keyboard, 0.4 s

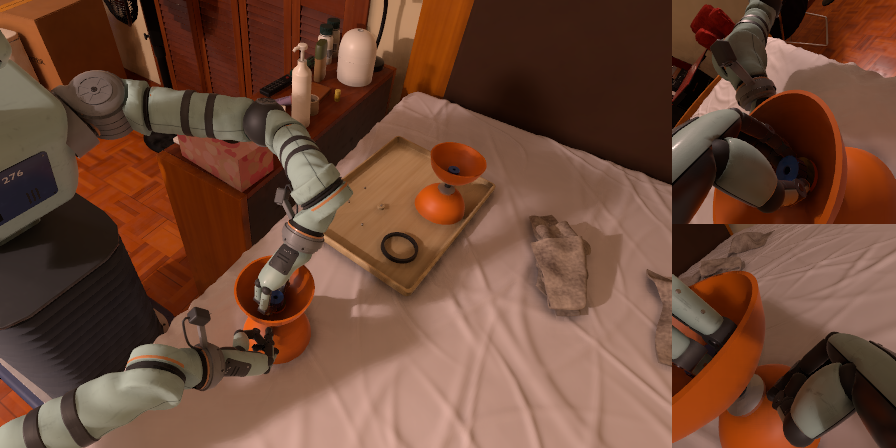R -61 633 317, 21 45 87, 87 33 -38, 0, tips 18 37 67, 15 40 104, 5 37 62. L -49 574 351, 0 100 0, 56 0 83, 19, tips 14 -24 104, 17 -56 105, 3 -55 105. Base. Camera 687, 7 74 67, 100 -9 0

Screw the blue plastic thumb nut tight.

L> d1 r1 e14 x15 thumb -1 1 1 index 0 2 0
